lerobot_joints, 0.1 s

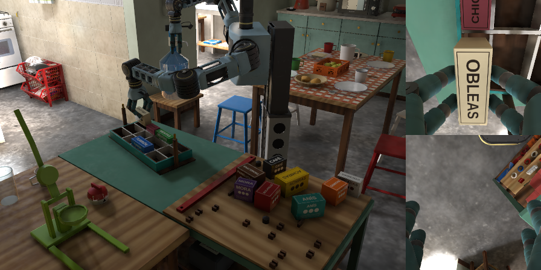R joints -14 128 30 118 -52 82 131, 385 -261 305, 0 0 -100, 0 100 0, 112, tips 19 -66 131, 19 66 131, -19 66 131, -19 -66 131. L joints 74 31 -74 78 -97 91 83, 535 134 111, -7 -13 -99, 78 61 -13, 27, tips 19 21 130, 19 -22 131, -19 -22 130, -19 22 130. Torso joints 731. Base. Camera 257 1709 779, 0 -89 -45, -100 1 -2
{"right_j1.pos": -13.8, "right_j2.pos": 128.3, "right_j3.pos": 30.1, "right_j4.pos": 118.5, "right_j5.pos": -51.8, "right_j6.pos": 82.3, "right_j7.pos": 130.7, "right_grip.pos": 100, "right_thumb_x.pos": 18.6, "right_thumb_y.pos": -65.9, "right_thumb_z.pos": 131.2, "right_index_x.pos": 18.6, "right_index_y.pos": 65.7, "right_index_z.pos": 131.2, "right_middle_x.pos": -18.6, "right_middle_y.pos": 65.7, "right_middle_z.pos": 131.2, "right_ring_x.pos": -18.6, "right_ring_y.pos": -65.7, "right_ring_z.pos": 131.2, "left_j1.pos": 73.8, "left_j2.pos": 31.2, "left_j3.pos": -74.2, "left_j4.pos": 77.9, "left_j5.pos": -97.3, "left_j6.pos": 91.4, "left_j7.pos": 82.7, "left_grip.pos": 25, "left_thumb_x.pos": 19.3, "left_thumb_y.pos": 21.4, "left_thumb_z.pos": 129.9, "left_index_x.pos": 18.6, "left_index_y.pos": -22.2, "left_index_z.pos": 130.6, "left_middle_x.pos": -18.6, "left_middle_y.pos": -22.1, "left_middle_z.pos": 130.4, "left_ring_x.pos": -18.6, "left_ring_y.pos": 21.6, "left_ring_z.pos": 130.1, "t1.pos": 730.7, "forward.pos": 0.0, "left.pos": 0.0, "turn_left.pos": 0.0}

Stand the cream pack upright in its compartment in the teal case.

{"right_j1.pos": -13.7, "right_j2.pos": 128.3, "right_j3.pos": 30.0, "right_j4.pos": 118.5, "right_j5.pos": -51.8, "right_j6.pos": 82.3, "right_j7.pos": 130.8, "right_grip.pos": 100, "right_thumb_x.pos": 18.6, "right_thumb_y.pos": -65.8, "right_thumb_z.pos": 131.2, "right_index_x.pos": 18.6, "right_index_y.pos": 65.7, "right_index_z.pos": 131.2, "right_middle_x.pos": -18.6, "right_middle_y.pos": 65.7, "right_middle_z.pos": 131.2, "right_ring_x.pos": -18.6, "right_ring_y.pos": -65.7, "right_ring_z.pos": 131.2, "left_j1.pos": 72.8, "left_j2.pos": 31.5, "left_j3.pos": -74.7, "left_j4.pos": 77.6, "left_j5.pos": -97.9, "left_j6.pos": 90.1, "left_j7.pos": 82.0, "left_grip.pos": 11, "left_thumb_x.pos": 19.3, "left_thumb_y.pos": 8.4, "left_thumb_z.pos": 125.9, "left_index_x.pos": 16.6, "left_index_y.pos": 1.9, "left_index_z.pos": 120.6, "left_middle_x.pos": -20.6, "left_middle_y.pos": 0.8, "left_middle_z.pos": 121.4, "left_ring_x.pos": -20.6, "left_ring_y.pos": -0.4, "left_ring_z.pos": 121.1, "t1.pos": 730.8, "forward.pos": -0.1, "left.pos": 0.1, "turn_left.pos": 0.0}
